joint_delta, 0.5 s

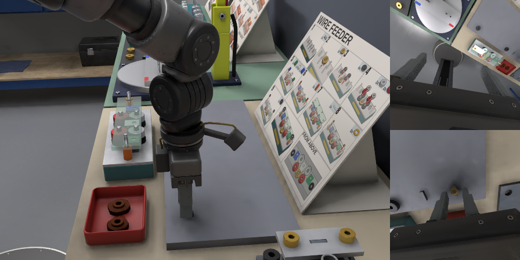R joints 86 70 -122 95 -54 -4 -50, 400 -546 43, 0 0 -100, -28 -96 0, 28. L joints 142 -4 -119 95 -51 49 -167, 457 -10 447, 0 0 -100, 0 -100 0, 110. Torso joints 857. Camera 196 -1110 504, 33 82 -47, 93 -38 -2

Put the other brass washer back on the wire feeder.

R490493500490509502498500
